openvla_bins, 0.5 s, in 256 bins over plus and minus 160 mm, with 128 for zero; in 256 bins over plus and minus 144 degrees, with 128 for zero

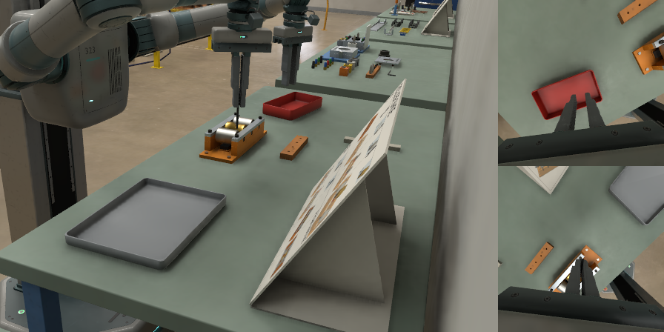R -24 -151 1170, -5 92 40, -98 3 -19, 4. L 124 -264 1552, -6 92 39, -72 23 -65, 22. Base. Camera 467, 5 -92 -39

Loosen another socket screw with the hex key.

127 128 127 127 138 132 0 128 128 128 128 128 128 43 128 128 128
